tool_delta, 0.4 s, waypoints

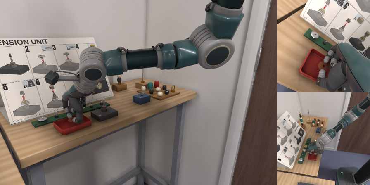R -206 285 553, -2 100 -3, -69 1 72, 11, tips 18 28 107, 18 64 108, 6 44 68, -10 42 60, -22 40 54. Base. Camera 1154, 1 31 95, 100 -2 0

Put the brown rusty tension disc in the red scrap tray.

R500500503500500500501t500498500i500501500m500500500r500500500l500500501 B500500500
